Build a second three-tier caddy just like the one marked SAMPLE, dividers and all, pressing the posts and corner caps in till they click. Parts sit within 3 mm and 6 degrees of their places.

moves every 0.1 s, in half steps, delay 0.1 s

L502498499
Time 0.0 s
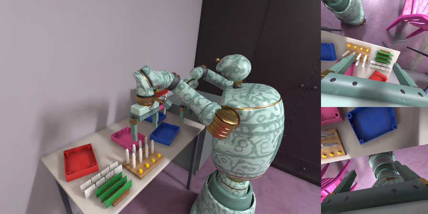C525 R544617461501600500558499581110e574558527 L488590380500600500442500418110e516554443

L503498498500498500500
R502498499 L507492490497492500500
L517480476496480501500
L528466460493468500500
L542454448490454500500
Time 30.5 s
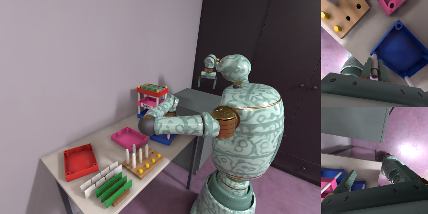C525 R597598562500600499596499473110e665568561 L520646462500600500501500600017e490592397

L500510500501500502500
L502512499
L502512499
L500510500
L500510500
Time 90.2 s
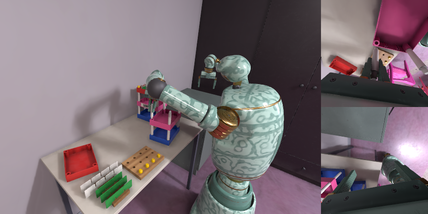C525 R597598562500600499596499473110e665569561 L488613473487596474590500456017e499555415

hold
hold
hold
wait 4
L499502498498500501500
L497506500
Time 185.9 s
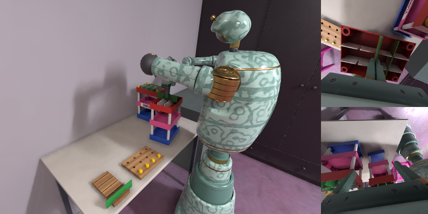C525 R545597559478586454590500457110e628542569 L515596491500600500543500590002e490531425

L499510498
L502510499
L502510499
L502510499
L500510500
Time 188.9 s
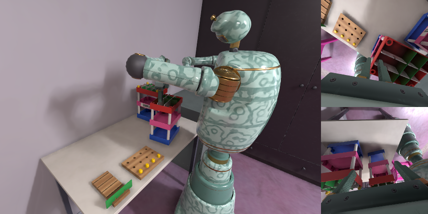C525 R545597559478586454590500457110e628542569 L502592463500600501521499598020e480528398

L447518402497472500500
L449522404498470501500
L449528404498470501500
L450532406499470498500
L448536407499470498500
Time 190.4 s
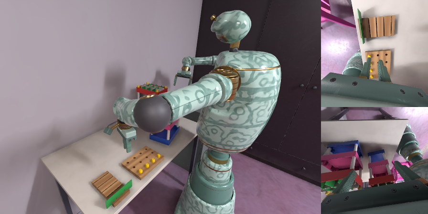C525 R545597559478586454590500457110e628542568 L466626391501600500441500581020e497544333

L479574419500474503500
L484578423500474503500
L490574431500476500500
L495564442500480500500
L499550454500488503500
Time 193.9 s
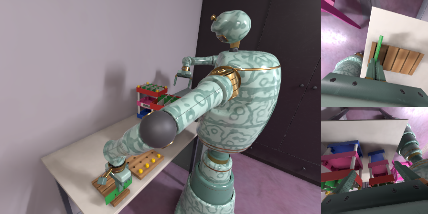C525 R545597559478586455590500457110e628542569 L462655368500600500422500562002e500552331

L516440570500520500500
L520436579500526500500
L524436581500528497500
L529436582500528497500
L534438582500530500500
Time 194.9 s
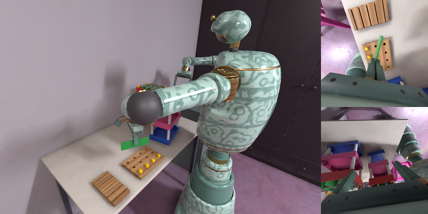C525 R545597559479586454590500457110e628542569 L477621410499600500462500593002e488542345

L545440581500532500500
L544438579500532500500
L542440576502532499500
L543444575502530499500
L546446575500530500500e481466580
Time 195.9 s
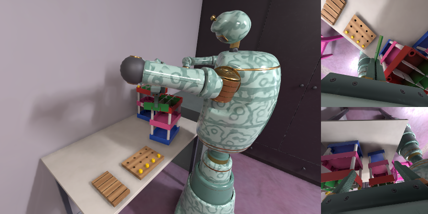C525 R545597559479586454590500457110e628542569 L499592451500600500517500598002e479527383

L537470594501528502500
L532486590502526499500
L526502582502522499500
L520514559503512500500
L514522537503506500500
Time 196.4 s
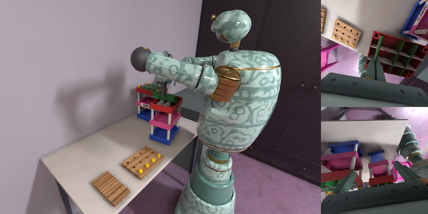C525 R545597559479586454590500457110e628542569 L508587475500600499541501591002e483523408

L506516515
L501506504
hold
hold
L499500498
L499504498
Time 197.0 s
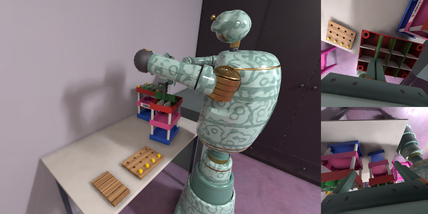C525 R545597559478586454590500457110e628542569 L510590480500600500544500590002e485526413

L499508498500498500500
L497510500
L500510500
L502512499
L502512499
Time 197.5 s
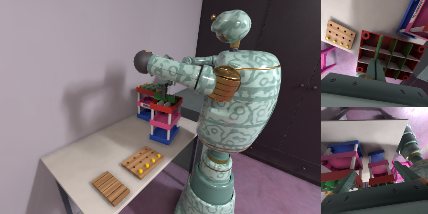C525 R545597559478586454590500457110e628542569 L509592480500600500543500590002e485527413

L500510500
L500510500
L500512500
L502512499
L500512500
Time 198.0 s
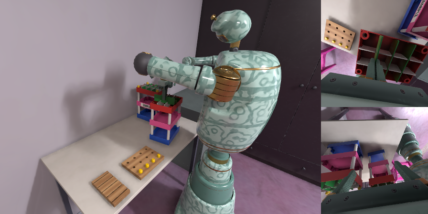C525 R545597559478586454590500457110e628542569 L509595480500600500543500590002e484529414

L500510500
L502510499
L502510499
L499510498
L499510498
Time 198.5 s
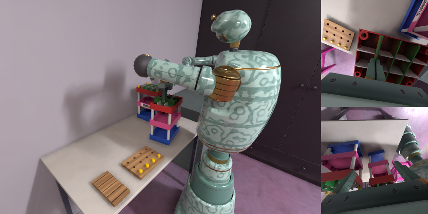C525 R545597559478586454590500457110e628542568 L509598480500600500543500590002e484531414

L500510500
L500510500
L500510500
L500510500
L502510499
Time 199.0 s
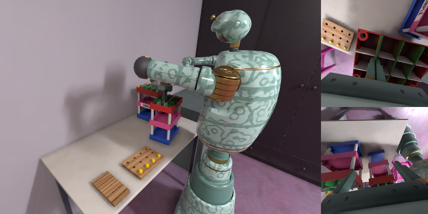C525 R545597559478586454590500457110e628542569 L509602480500600500543500590002e484533414

L502510499
hold
L499502498
hold
hold
L500500500
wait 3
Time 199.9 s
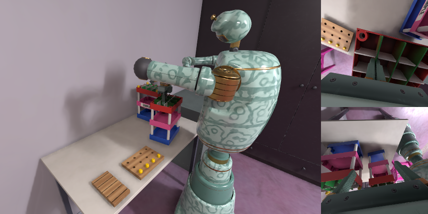C525 R545597559478586454590500457110e628542569 L509603480500600500543500590002e484534415

L500500500500500500518
hold
hold
hold
L500498497
L500486497
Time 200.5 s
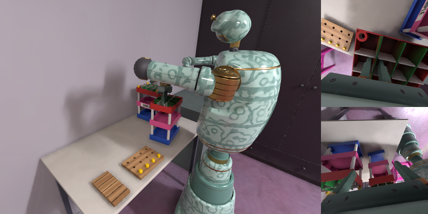C525 R545597559478586454590500457110e628542569 L509603480500600500543500590020e484534415

L502472499
L500458497
L495450493500500500516
L483454473499500498500
L472466447497500495500
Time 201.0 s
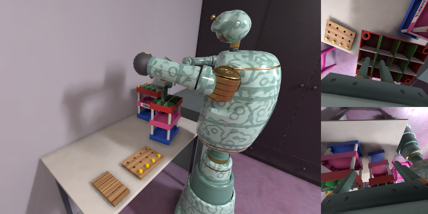C525 R545597559478586454590500457110e628542569 L508594479500600500543500590036e484529413

L464488422497500492500
L461512407496500491500
L467534403494500492500
L475550407494500492500
L487566416493500490500
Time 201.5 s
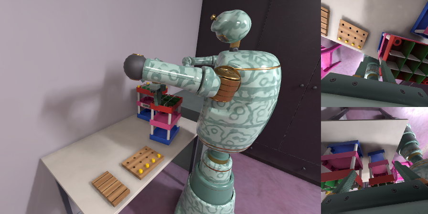C525 R545597559478586454590500457110e628542568 L499596456507600497543500590036e479528392

L495580425495500489500
L504588433496500491500
L510592441494500492500
L514596448493500490500
L515598455495500489500
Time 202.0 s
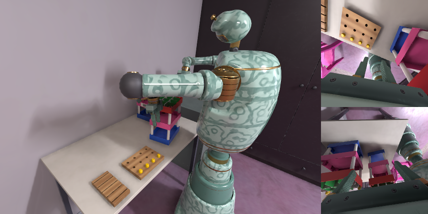C525 R545597559478586454590500457110e628542569 L499619438516598492543500590036e478541376

L515600460496500491500
L516600464495500493500
L517598468495500493500
L514588475498500494500
L512570482499500496500
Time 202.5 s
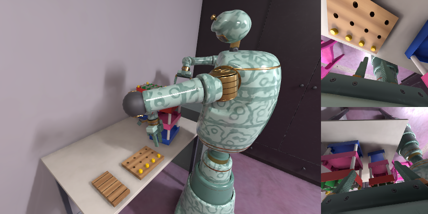C525 R545597559478586455590500457110e628542569 L504646428525596488543500590036e480557373

L510550486
L506528491500500500500
L503510498
hold
hold
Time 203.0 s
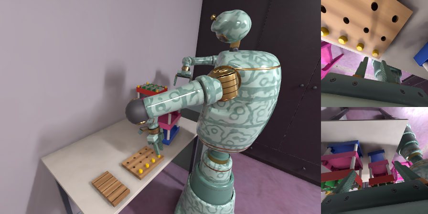C525 R545597559478586454590500457110e628542569 L505655426526596487543500590036e482564374

L497514500
L494532502
L496534501
L497528500
L498516501
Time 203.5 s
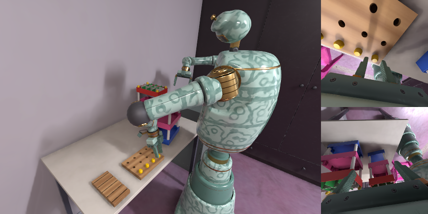C525 R545597559479586454590500457110e628542568 L504661426526596487543500590036e483567375

hold
hold
L499498498500500500464
hold
hold
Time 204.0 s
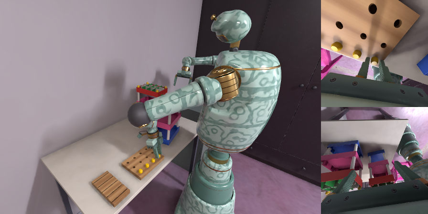C525 R545597559478586454590500457110e628542568 L504663426526596487543500590019e484568376

L502500499
hold
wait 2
L500482500
L500460503500498500500
L497438507500494500500e487460489
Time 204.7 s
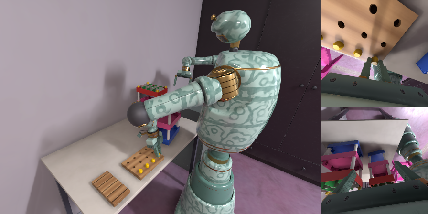C525 R545597559479586454590500457110e628542569 L504660426526596488543500590020e483567375

L497422512500488500500
L496406518499480498500
L498400521499476498500
L497398527499472498500
L496398532499470498500
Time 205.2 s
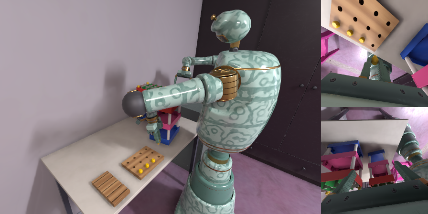C525 R545597559478586454590500457110e628542569 L503637431527596492528500596020e481555371

L496398540499470498500
L498400546502470499500
L501402553502470499500
L502408558499468498500
L503412566499468498500
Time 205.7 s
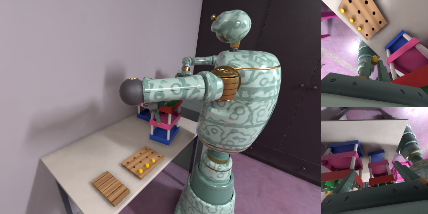C525 R545597559479586454590500457110e628542569 L503610443529596501499500600020e479545372

L503416574500468500500e495464548
L506424581500468500500e497466561
L510432589502468499500e500474569
L511440595502468499500
L514448598502468499500
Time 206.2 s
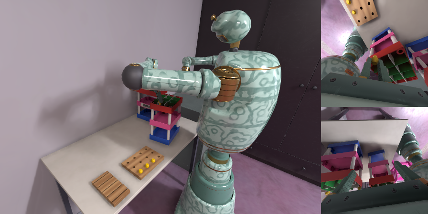C525 R545597559479586454590500457110e628542569 L504589465528596509469500595020e478536387

L516462602503468500500
L514474603501468502500
L516486604501468502500
L518498608503470500500
L518512608503470500500
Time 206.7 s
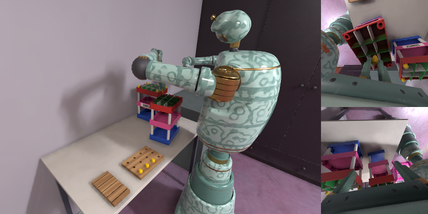C525 R545597559479586455590500457110e628542569 L509581496524596517440501580020e485533416

L516524602501472502500
L513536591501474502500
L509542577504478502500
L504542554504486502500
L502534530501492502500
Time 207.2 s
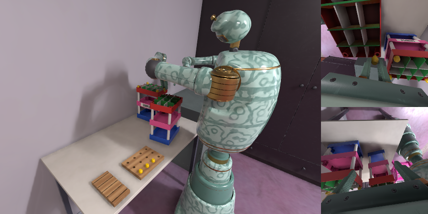C525 R545597559479586455590500457110e628542569 L512589518520596522425501566020e495537432

L500522514
hold
hold
hold
hold
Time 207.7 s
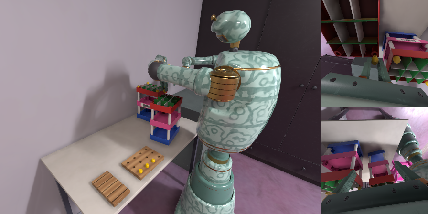C525 R545597559478586454590500457110e628542569 L512593521519596522424500565020e498540436

hold
L500500497
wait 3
L500500497
L500504497
L500508497
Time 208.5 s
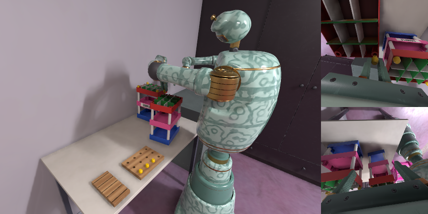C525 R545597559478586454590500457110e628542569 L512593520519596522424500565020e497540436

L500510497
L502510499
L502510499
L502510499
L502510499
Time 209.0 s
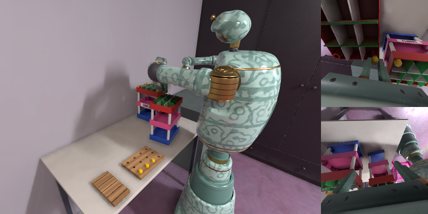C525 R545597559478586454590500457110e628542569 L512596520519596522424500565020e497542436

L502510499
L500510500
L500510500
L502512499
L502514499500500500500
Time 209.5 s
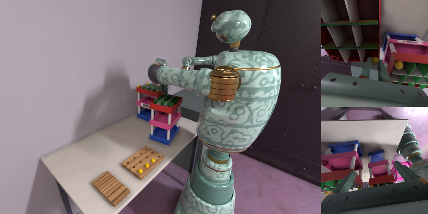C525 R545597559478586455590500457110e628542569 L512598520519596522424500565020e497543436

L502512499
L500500500
hold
hold
hold
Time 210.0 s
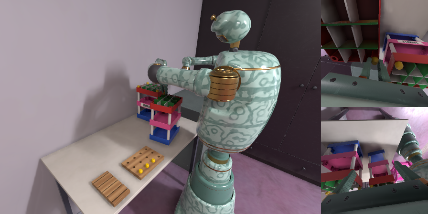C525 R545597559479586454590500457110e628542569 L512598520519596522424500565020e497543436

hold
hold
L502500499500500500516
hold
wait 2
L499492498
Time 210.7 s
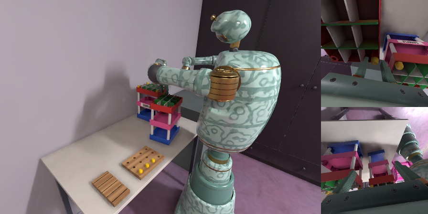C525 R545597559478586454590500457110e628542569 L512598520519596522424500565036e497543436

L499476498
L497466492
L490464473500502500500
L480470451500506500500
L470478428500510500500
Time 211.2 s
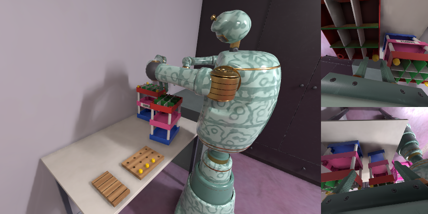C525 R545597559478586454590500457110e628542569 L511591516519596522424500565036e495539433

L465486410500514500500
L461492397499518498500
L461496393499520498500
L463500389499520498500
L464504388497518500500
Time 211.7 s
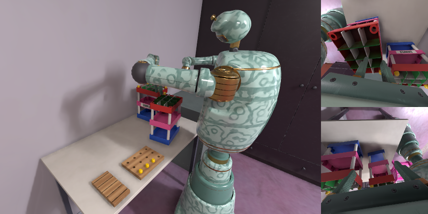C525 R545597559478586454590500457110e628542568 L501589491522595520435499576036e482537411

L467508388497518500500
L471516390500520500500
L477526391500522500500
L484536391497522500500
L490548397497520500500
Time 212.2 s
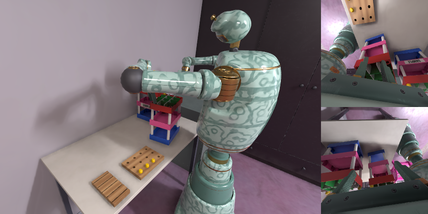C525 R545597559478586454590500457110e628542569 L493593461525596516450499586036e478538383

L496558405497520500500
L500568411497520500500
L505578420499520498500
L506586429500520500500
L508594435500520500500
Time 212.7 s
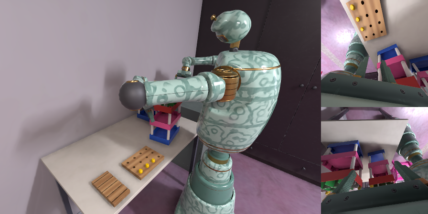C525 R545597559478586454590500457110e628542569 L493611437528595510467499594036e481544363

L511598440498518501500
L514600448498518501500
L513602456500518500500
L510602463500518500500
L510594469501516502500
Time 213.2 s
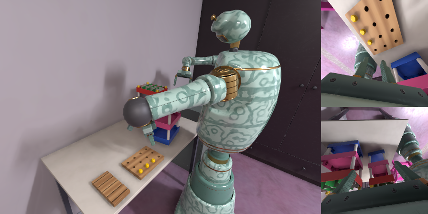C525 R545597559478586454590500457110e628542568 L496639423530595505484500599036e485555356

L509580474501512502500e506530508
L505560479
L503540488498502501500
L503518493
hold
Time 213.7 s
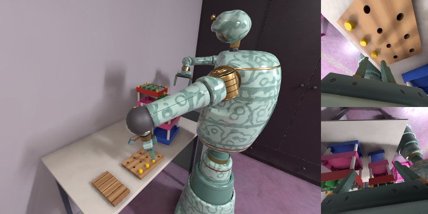C525 R545597559478586455590500457110e628542569 L497656417530595502492500600036e486563357

L500498500
hold
hold
L500514500
L502526499501500502500
L503528498
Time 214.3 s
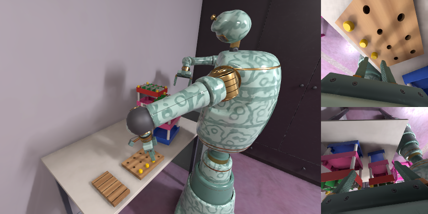C525 R545597559478586454590500457110e628542569 L497658417529596502492500600036e487564358

L502524499
L502514499
hold
hold
L499498498500500500465
hold
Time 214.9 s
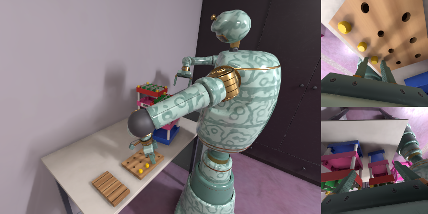C525 R545597559478586454590500457110e628542569 L498663417529596503492500600036e487567359

hold
hold
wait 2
L500482500
L502464503
L509444509
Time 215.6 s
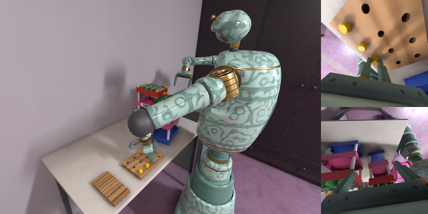C525 R545597559479586454590500457110e628542569 L497661417529596503492500600019e487566358

L516428518500498500500
L520414528502496499500
L523406535500494497500
L525402539499494498500
L529400541499494498500e484458519
